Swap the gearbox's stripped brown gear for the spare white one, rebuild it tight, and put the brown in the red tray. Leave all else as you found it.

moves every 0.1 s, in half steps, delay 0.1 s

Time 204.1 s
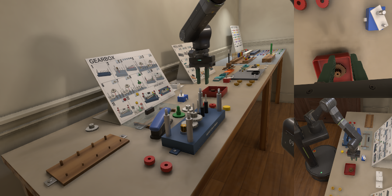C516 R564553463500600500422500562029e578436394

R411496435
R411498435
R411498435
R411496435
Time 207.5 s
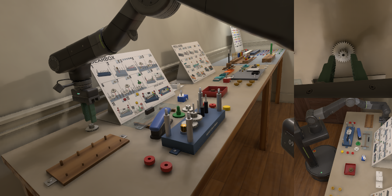C516 R442564409500600500421500562029e515472361

hold
R500512498
R498524496
R498526496
R500518498
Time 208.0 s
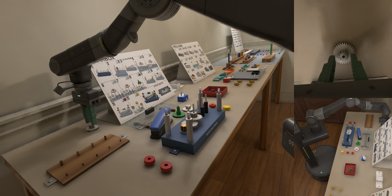C516 R442566409500600500421500562029e514474361

R502510498
R502504498
hold
hold
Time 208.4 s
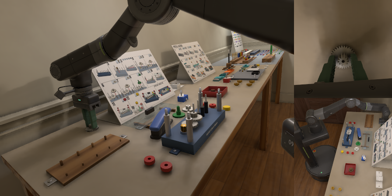C516 R442569409500600500421500562029e514476361

R502498498500500500479
hold
hold
R502496500
hold
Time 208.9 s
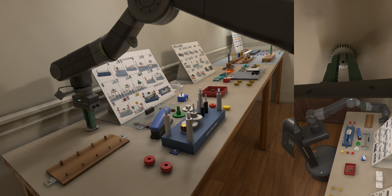C516 R442570409500600500421500562016e514476361

hold
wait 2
R502476498
R506452495
R515432486
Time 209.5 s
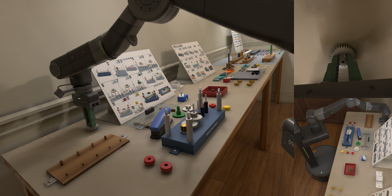C516 R442566409500600500421500562016e514475361

R528430477
R546440463500502500500
R563458453
R579470451
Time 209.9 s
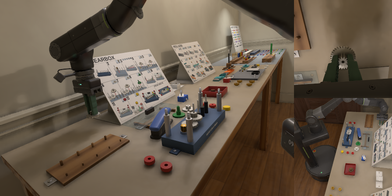C516 R449554404499600500422500562016e519460358

R590476458
R597480466
R600480473
R602480479
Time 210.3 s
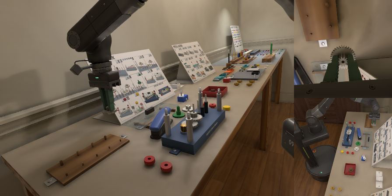C516 R468549395499600500422499562016e531440352

R603480483
R603480485500502498500
R603480487
R603480487
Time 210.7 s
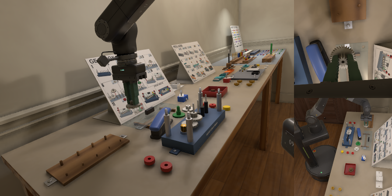C516 R490545392500600500422500563016e544427350

R603480487
R603480487
R603480487
R603482487
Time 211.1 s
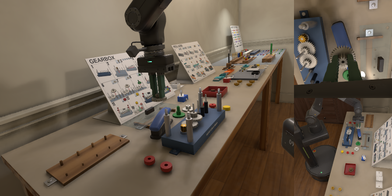C516 R512541390500600500422500563016e558417347

R603484487500502500500
R597490490
R587500489
R561516491
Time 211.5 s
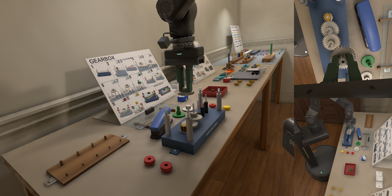C516 R533539388499600500423499564016e572409343

R536528494
R516522498
hold
hold
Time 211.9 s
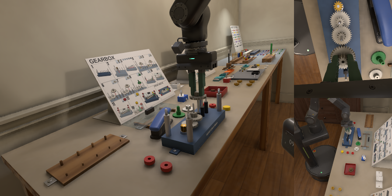C516 R540543387500600500423500564016e574409344

hold
hold
hold
R500500498
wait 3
R500500498
R500502498
R500504498
R500508498
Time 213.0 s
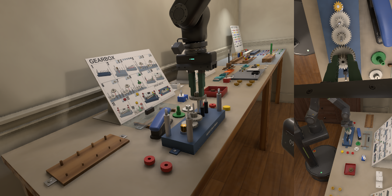C516 R540543387500600500423500564016e573409345

R500510500
R502510500
R502510498
R502512498
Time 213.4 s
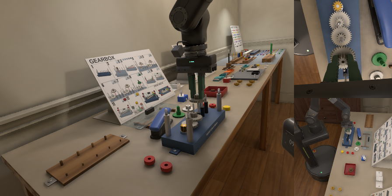C516 R540545387500600500423500564016e572410346

R500512498
R500510500
R502510500
R502510498
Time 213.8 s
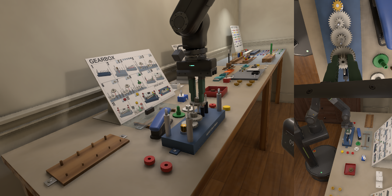C516 R540548387500600500423500564016e570411347

R500510498
R500510498
R502510500
R502510500
